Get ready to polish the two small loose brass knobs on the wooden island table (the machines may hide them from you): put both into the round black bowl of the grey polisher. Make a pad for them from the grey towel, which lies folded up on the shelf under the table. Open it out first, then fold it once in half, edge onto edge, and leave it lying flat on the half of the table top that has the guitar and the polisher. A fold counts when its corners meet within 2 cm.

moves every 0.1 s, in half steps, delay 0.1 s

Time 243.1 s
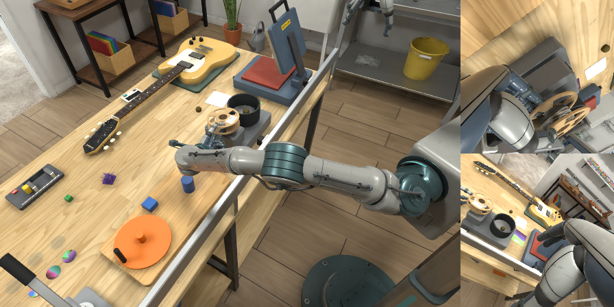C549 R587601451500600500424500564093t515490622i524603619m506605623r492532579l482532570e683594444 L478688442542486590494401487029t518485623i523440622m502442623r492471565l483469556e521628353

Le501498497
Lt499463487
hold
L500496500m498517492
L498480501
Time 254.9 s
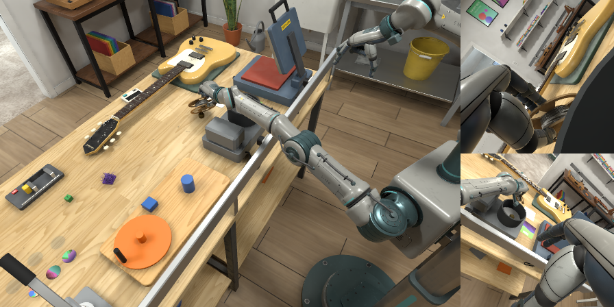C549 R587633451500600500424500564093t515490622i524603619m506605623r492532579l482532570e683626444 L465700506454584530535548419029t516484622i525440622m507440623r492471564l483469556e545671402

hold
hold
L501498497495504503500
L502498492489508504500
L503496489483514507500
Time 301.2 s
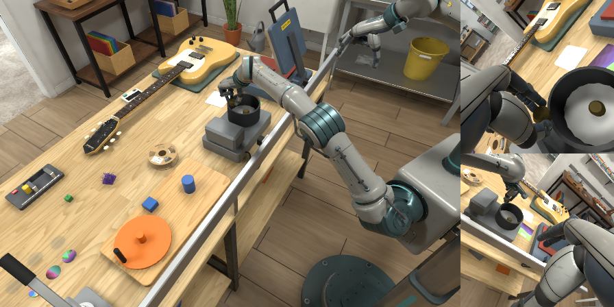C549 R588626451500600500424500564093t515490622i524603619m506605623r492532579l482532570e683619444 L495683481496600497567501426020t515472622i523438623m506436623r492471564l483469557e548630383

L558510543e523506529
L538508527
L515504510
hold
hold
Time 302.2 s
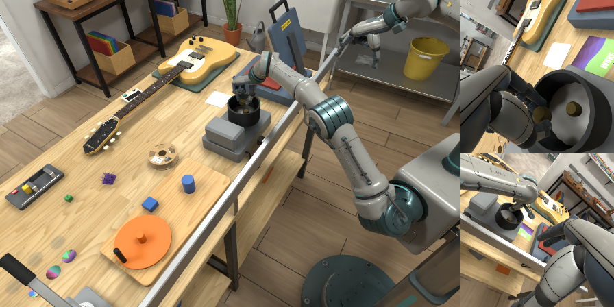C549 R587626451500600500424500564093t515490622i524603619m506605623r492532579l482532570e683619444 L504689485482597482562497421020t515472622i523438623m506436623r492471564l483469557e556631392

L496544493488504511500
L498554496
L499558498
L499548498
L502534499
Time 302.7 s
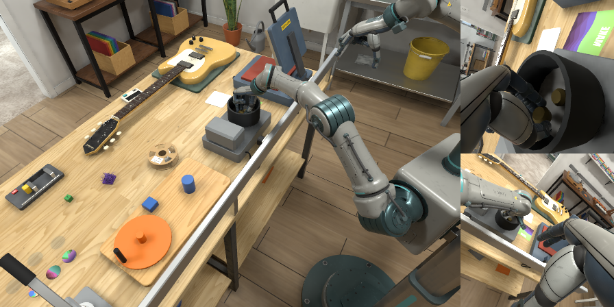C549 R587626451500600500424500564093t515490622i524603619m506605623r492532579l482532570e683619444 L503702484474593475560496420020t514473622i523438623m506436623r492471564l483469557e558633396

L502516499
L500504500
hold
hold
Lt502490497i500504499m500505498
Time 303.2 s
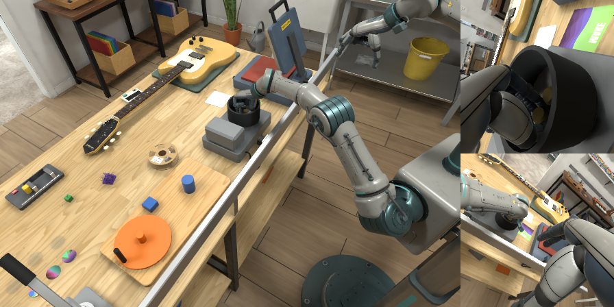C549 R588626451500600500424500564093t515490622i524603619m506605623r492532579l482532570e683619444 L503705484474593476560496420020t514473622i523438623m506436623r492471564l483469557e558634397

Lt501497500i500501500m500502500r500500499
Lt500501500i500499500m500499500r500500499
Lt500503500i499497500m500497500r499500500
Lt500505500i500494501m500495500r499500500
Lt501508499i500488500m500490500r500500503l500500506
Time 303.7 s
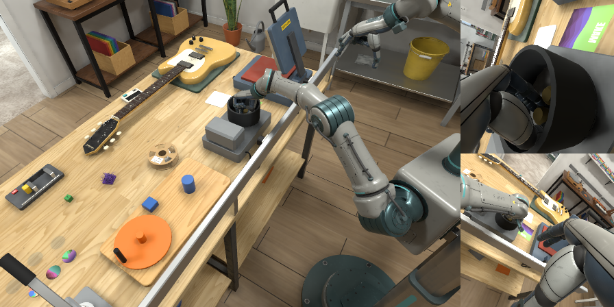C549 R587626451500600500424500564093t515490622i524603619m506605623r492532579l482532570e683619444 L503705484474593476560496420025t514475623i523436623m506434623r492471564l483469557e558634397

Lt501504500i501490500m500493500r500499509l500500505
Lt501502499l500499509
Ll500500505
Lr499499503l500500504
Lt501501500i500500499m501500500r499499503l500500502
Li500501500l500499502
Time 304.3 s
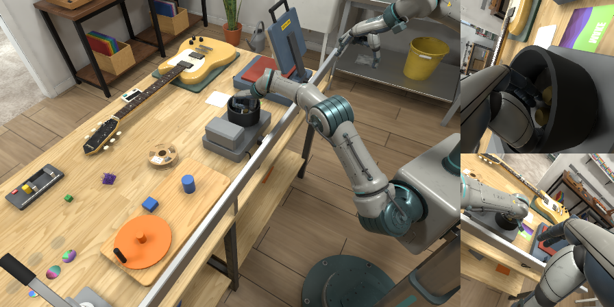C549 R587626451500600500424500564093t515490622i524603619m506605623r492532579l482532570e683619444 L503705484474593475560495420037t515478621i524425623m506426623r491470575l483469566e558635397

Lr500499503l500499502
Ll500499502
Ll500499502
L502498499l500499503
L502486499t501502501
L500468500
L500442500t500500501l500500501
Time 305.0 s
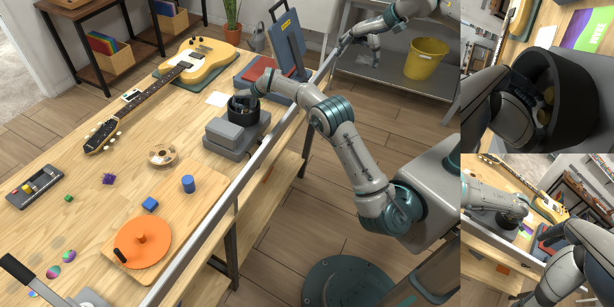C549 R587626451500600500424500564093t515490622i524603619m506605623r492532579l482532570e683619444 L503703484474593475560495420038t515480622i524426623m507426623r491469579l482467570e558634397

L502424499t500502500i500497500m500497500e495482482
L506426494508496493500e492478473
L509432491517490486500t499504499i500495500m500495500
L511438487523488480500t500504500i500496500m500496500
L511444487523488480500
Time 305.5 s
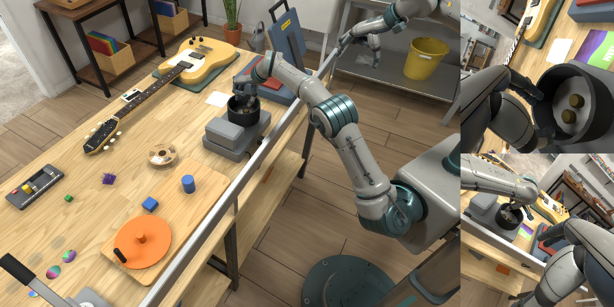C549 R587626451500600500424500564093t515490622i524603619m506605623r492532579l482532570e683619444 L505685482481597483563498422046t515483622i524422623m507422623r491469579l482467570e558628390

L509466491514492488500
L503490496504498495500
hold
hold
hold
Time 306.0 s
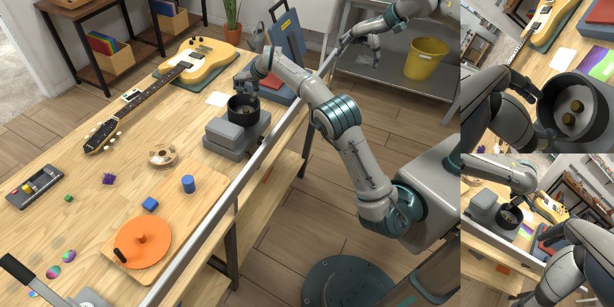C549 R587626451500600500424500564093t515490622i524603619m506605623r492532579l482532570e683619444 L506679481490599491566500425050t515485622i524420623m507420623r491469579l482467570e556624385

hold
hold
hold
hold
R500508509498502501500 L512504500503506494500
R502516517496504502500 L528508501507512487500
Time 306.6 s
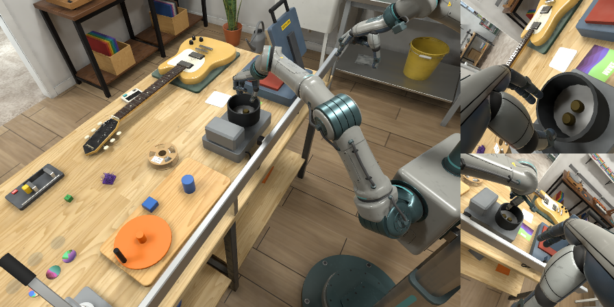C549 R587626451500600500424500565093t515490622i524603619m506605623r492532579l482532570e683619444 L506679481490599491566500425050t515485622i524420623m507420623r491469579l482467570e556624385

R503526526496506505500 L540506503510516481500
R503532530494506506500 L550502504513520477500
R504534532493506504500 L556492506515522478500
R505534529493506504500 L557484505517524481500
R506534527494508506500 L560474501520524482500
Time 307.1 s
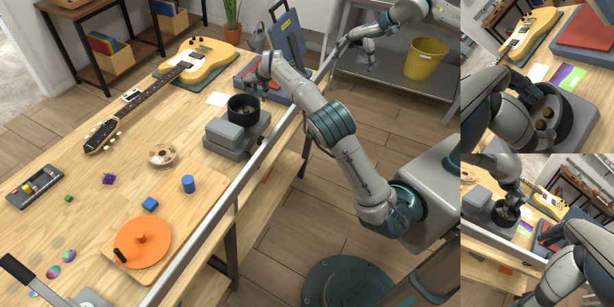C549 R588634459496600495427501569093t515490622i524603619m506605623r492532579l482532570e687623449 L520679482507600503551499414050t515485622i524420623m507420623r491469579l482467570e551623377

R506534527494508506500 L561464499522524481500
R506534527494506506500 L560456497523522483500
R505534525493506504500 L557450496522522486500
R505536522493506504500 L558442493525524487500
R507536521494506506500 L557436487525522488500e469514451
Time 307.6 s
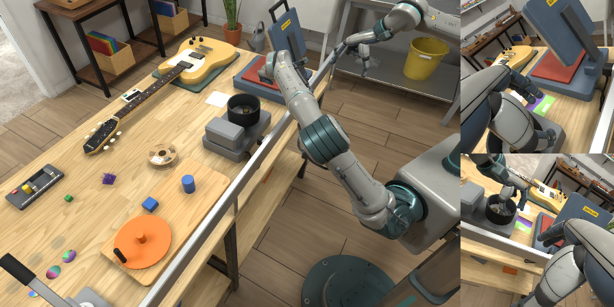C549 R589643465491599489432502573093t515490622i524603619m506605623r492532579l482532570e691629454 L537667482524595519531511406050t515485622i524420623m507420623r491469579l482468570e544622365

R508536518496506505500 L553432480527520492500
R507536517495506503500 L551428477527520492500
R507536517493506504500 L549422473528520494500
R507536517493506504500 L546422468529518495500
R508534514493506504500 L542422463529518495500
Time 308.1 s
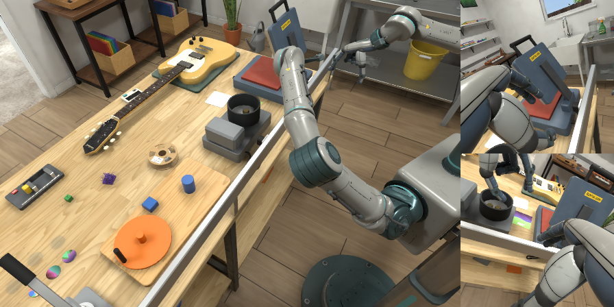C549 R591653470486598484436503577093t515490622i524603619m506605623r492532579l482532570e696636457 L551647477535586538515535407050t515485622i524420623m507420623r491469579l482468570e537626351

R508534514493506504500 L539420458530516497500
R507534512493506504500 L536420453530514500500
R508534510494506506500 L536422448530514500500
R509530509496506505500 L532426446530514500500
R508532510495506503500 L532424441531512503500e475542466
